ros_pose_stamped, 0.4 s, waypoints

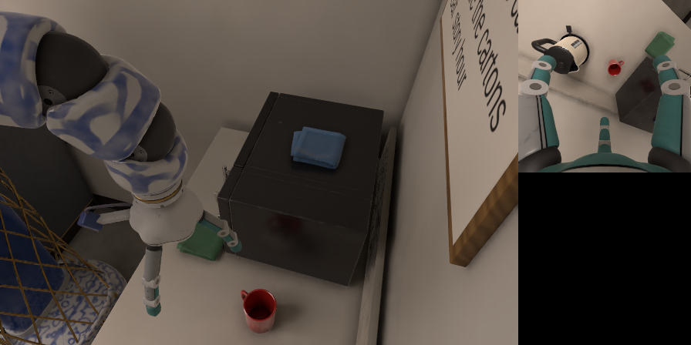R 895 -142 469, 0 0 -100, 0 100 0, 142, tips 0 -82 147, 71 41 147, -71 41 147. Camera 1097 -371 946, -22 65 -73, 95 30 -1
pose: {position: {x: 0.8947, y: -0.1423, z: 0.4686}, orientation: {x: -0.001, y: -1.000, z: -0.001, w: 0.001}}
gripper: {position: 0.1421}
thumb: {thumb_x: 0.0000, thumb_y: -0.0818, thumb_z: 0.1467}
index: {index_x: 0.0707, index_y: 0.0407, index_z: 0.1468}
middle: {middle_x: -0.0707, middle_y: 0.0407, middle_z: 0.1468}

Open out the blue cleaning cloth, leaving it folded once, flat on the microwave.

pose: {position: {x: 0.8964, y: -0.1128, z: 0.4625}, orientation: {x: -0.048, y: -0.999, z: -0.019, w: -0.011}}
gripper: {position: 0.1243}
thumb: {thumb_x: 0.0000, thumb_y: -0.0698, thumb_z: 0.1467}
index: {index_x: 0.0607, index_y: 0.0347, index_z: 0.1468}
middle: {middle_x: -0.0607, middle_y: 0.0347, middle_z: 0.1468}
